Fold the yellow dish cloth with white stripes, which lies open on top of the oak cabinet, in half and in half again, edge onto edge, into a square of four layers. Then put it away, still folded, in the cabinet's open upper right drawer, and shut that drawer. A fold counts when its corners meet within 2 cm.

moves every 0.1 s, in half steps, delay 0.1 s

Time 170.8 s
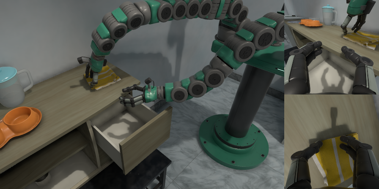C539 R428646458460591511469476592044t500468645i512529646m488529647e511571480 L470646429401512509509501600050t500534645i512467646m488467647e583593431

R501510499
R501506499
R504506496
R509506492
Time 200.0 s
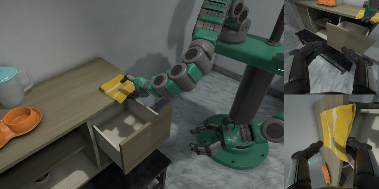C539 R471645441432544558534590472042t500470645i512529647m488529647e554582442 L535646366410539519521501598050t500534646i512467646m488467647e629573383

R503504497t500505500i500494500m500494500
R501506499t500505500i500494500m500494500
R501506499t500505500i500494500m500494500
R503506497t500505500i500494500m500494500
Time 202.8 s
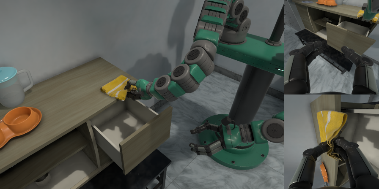C539 R474646438432547556536588469000t500492647i512505648m488505648e555583441 L535646366410539519521501598050t500534646i512467646m488467647e629573383

R515448478489498486500
R513444476488494484500
R512446478489488483500
R512452478489482483500
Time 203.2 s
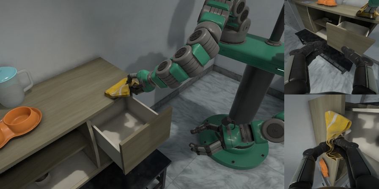C539 R477635433436559550547581464000t500492647i512505648m488505648e557569442 L535646366410539519521501598050t500534646i512467646m488467647e629573383

R511452476491480484500
R511456479492478483500
R508454476492476483500
R508456476492476483500
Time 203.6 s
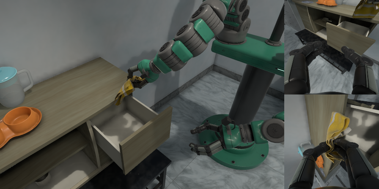C539 R479625427437569535562572468000t500492647i512505648m488505648e560553446 L535646366410539519521501598050t500534646i512467646m488467647e629573383

R506456478492478483500
R508460479492480483500
R505468485492482486500
R505478487495486491500
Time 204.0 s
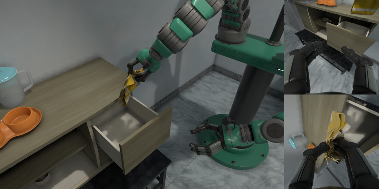C539 R481617422442579521575562475000t500492647i512505648m488505648e561541452 L535646366410539519521501598050t500534646i512467646m488467647e629573383

R502484493497492494500
hold
hold
R501500499
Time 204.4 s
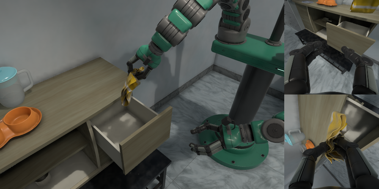C539 R481614421444581516578559478000t500492647i512505648m488505648e560536454 L535646366410539519521501598050t500534646i512467646m488467647e629573383

hold
hold
hold
hold
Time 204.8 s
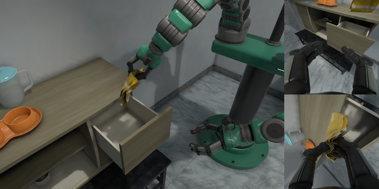C539 R482614421444581516578559478000t500492647i512505648m488505648e561536454 L535646366410539519521501598050t500534646i512467646m488467647e629573383

hold
hold
hold
hold
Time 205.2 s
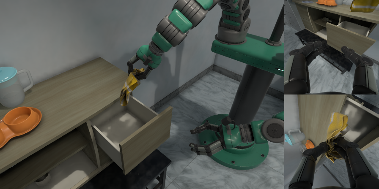C539 R482614421444581517578559478000t500492647i512505648m488505648e561536454 L535646366410539519521501598050t500534646i512467646m488467647e629573383

hold
hold
hold
hold
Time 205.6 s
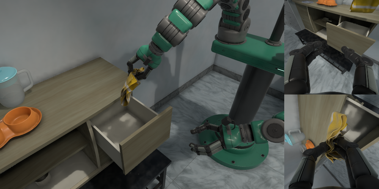C539 R482614421444581517578559478000t500492647i512505648m488505648e561536454 L535646366410539519521501598050t500534646i512467646m488467647e629573383

hold
hold
hold
hold
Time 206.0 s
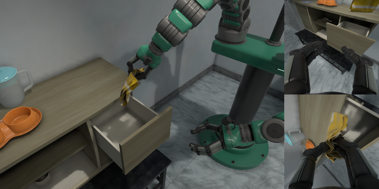C539 R482614421444581517578559478000t500492647i512505648m488505648e561536454 L535646366410539519521501598050t500534646i512467646m488467647e629573383

hold
hold
R500500500496504498500
R500500500490508495500
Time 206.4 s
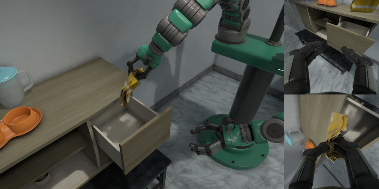C539 R482614421444581516578559477000t500492647i512505648m488505648e561536454 L535646366410539519521501598050t500534646i512467646m488467647e629573383

R500500500483516491500
R501500501478522488500
R501502501472528485500
R501502501467532482500
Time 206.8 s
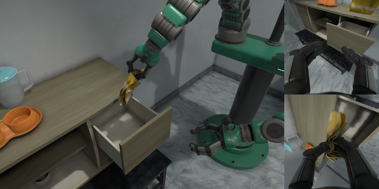C539 R482614421452587512577549459000t500492647i512505648m488505648e557535456 L535646366410539519521501598050t500534646i512467646m488467647e629573383

R501502501465534481500
R501500501465534481500
R501502501464536482500
R500504503465536483500
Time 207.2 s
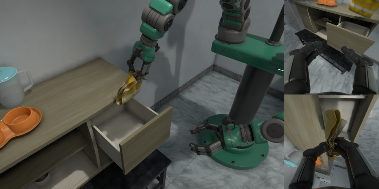C539 R483615420465594499568524431000t500492647i512505648m488505648e551531463 L535646366410539519521501598050t500534646i512467646m488467647e629573383

R501506504469536482500
R501508501471538484500
R500514500476544487500
R499520501481548488500
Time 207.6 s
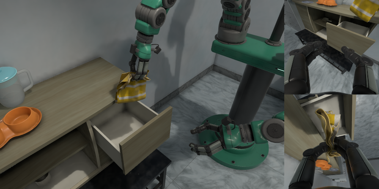C539 R483616421474595485546499411000t500492647i512505648m488505648e546529471 L535646366410539519521501598050t500534646i512467646m488467647e629573383

R500522503483548488500
R498522504485548490500
R498522504485548490500
R500524503483548488500
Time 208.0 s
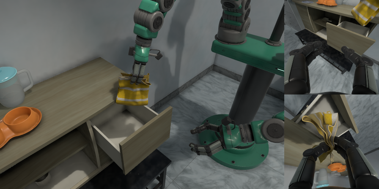C539 R483621421476596482510484402000t500492647i512505648m488505648e543531473 L535646366410539519521501598050t500534646i512467646m488467647e629573383

R500526503483548488500
R500530506485548490500
R498536504488550490500
R497540503488550490500
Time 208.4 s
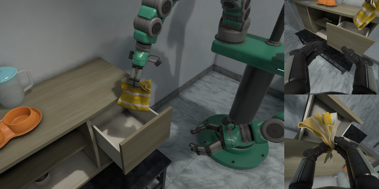C539 R483627422477595480473474407000t500492647i512505648m488505648e542534474 L535646366410539519521501598050t500534646i512467646m488467647e629573383

R498544504488548490500
R500542506488546490500
R500536503490540490500
R499528501493532493500
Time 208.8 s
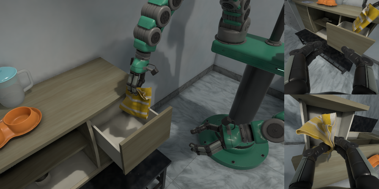C539 R482636423477595479441470425000t500492647i512505648m488505648e540538474 L535646366410539519521501598050t500534646i512467646m488467647e629573383

R499520501494522497500
R500510503496512498500
R501504501499506499500
R500500500
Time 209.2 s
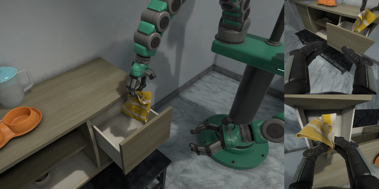C539 R482640423477595479430469436000t500492647i512505648m488505648e539541473 L535646366410539519521501598050t500534646i512467646m488467647e629573383

hold
hold
hold
hold
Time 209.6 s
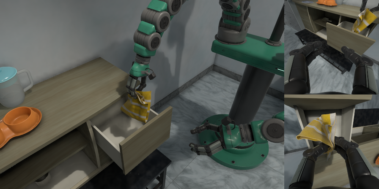C539 R482640423477595479429469436000t500492647i512505648m488505648e539541473 L535646366410539519521501598050t500534646i512467646m488467647e629573383

hold
hold
hold
hold
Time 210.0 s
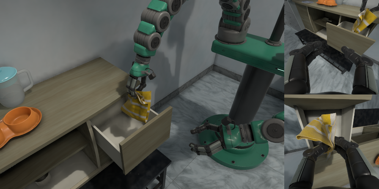C539 R482640423477595479429469436000t500492647i512505648m488505648e539541473 L535646366410539519521501598050t500534646i512467646m488467647e629573383

hold
hold
hold
hold
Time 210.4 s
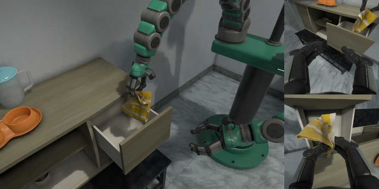C539 R482640423477595479429469436000t500492647i512505648m488505648e539541473 L535646366410539519521501598050t500534646i512467646m488467647e629573383

hold
hold
hold
hold
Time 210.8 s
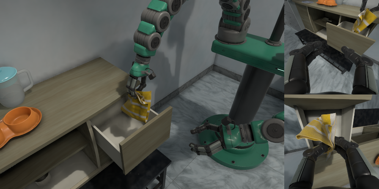C539 R482640423477595479429469436000t500492647i512505648m488505648e539541473 L535646366410539519521501598050t500534646i512467646m488467647e629573383

hold
hold
hold
hold
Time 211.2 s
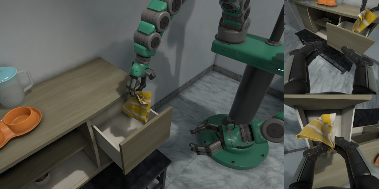C539 R482640423477595479429469436000t500492647i512505648m488505648e539541473 L535646366410539519521501598050t500534646i512467646m488467647e629573383

hold
hold
hold
hold
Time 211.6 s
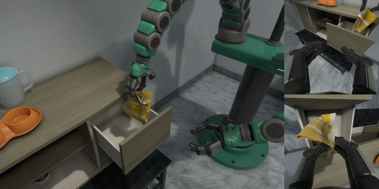C539 R482640423477595479429469436000t500492647i512505648m488505648e539541473 L535646366410539519521501598050t500534646i512467646m488467647e629573383

hold
hold
hold
hold
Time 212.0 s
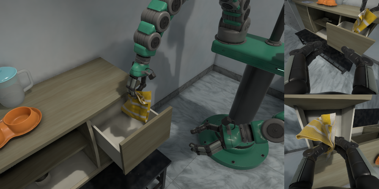C539 R482640423477595479429469436000t500492647i512505648m488505648e539541473 L535646366410539519521501598050t500534646i512467646m488467647e629573383

hold
hold
hold
hold
